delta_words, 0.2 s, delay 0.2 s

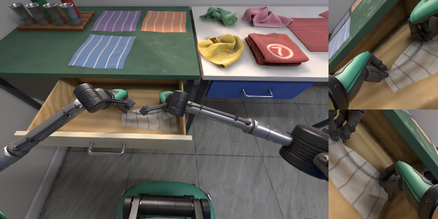R -1 502 308, 0 100 1, -25 -1 97, 0, tips 17 44 122, 21 57 125, 4 57 125, -13 52 122, -28 54 109. L -175 476 296, 0 100 -6, -14 -6 -99, 0, tips 16 -37 126, 23 -52 126, 4 -51 127, -12 -47 122, -28 -49 109. Base. Camera 1151, -1 85 52, 100 1 0

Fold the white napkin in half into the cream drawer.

R up 8 near 1 tipnear 1t501514494i499487495m500494498r500501500l500500500 L right 0t502472488i496516493m501508496r500500500l500500500 B500500500
